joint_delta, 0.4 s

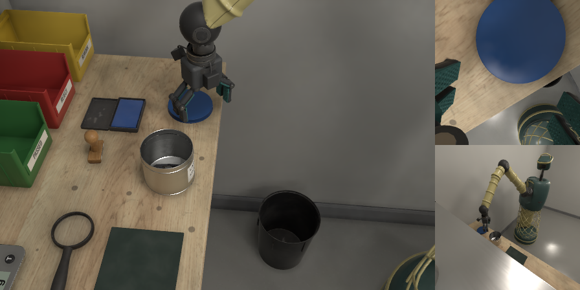R joints 155 39 -35 93 -19 -45 61, 547 -786 52, 0 0 -100, -99 11 0, 112. Torso joints 609. Camera 1009 -193 763, -43 -50 -75, -77 64 1

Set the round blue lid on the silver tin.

R471523512500488533507500 T501
